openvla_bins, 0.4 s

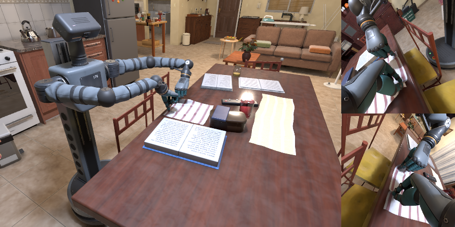R -8 -32 1121, 8 88 47, 56 -43 71, 0, tips 15 44 124, 24 49 125, 6 44 72, -10 40 63, -21 39 57. L 51 -91 1228, -2 88 48, 40 -44 81, 0, tips 14 -37 124, 17 -51 125, 6 -43 72, -10 -40 64, -21 -39 57. Camera 568, 1 -86 -50

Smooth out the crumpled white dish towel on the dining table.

129 125 125 128 128 128 0 127 117 132 125 139 132 128 128 126 128 129 127 128 129 126 128 125 126 128 128 128 0 128 128 128 128 129 127 128 128 124 128 128 125 128 127 126
